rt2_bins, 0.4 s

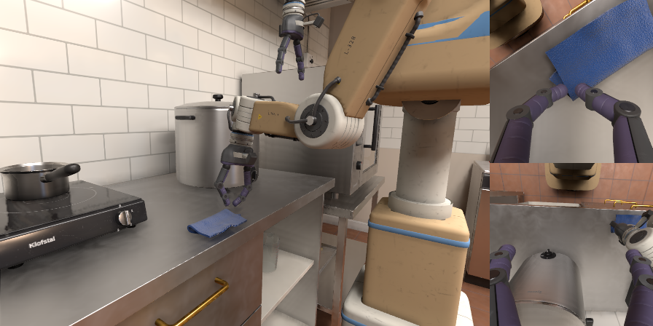R 347 0 1296, 0 0 -100, 0 100 0, 126, tips 0 -74 146, 0 74 147. L 405 200 948, 9 13 -99, 46 87 15, 8, tips 0 12 146, 0 -12 146. Camera -11 733 1159, 57 -81 -16, -82 -58 1

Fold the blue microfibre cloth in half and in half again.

0 128 128 128 128 128 128 0 128 128 128 128 128 128 127 123 115 137 126 84 239 128 128 128 128 128 128
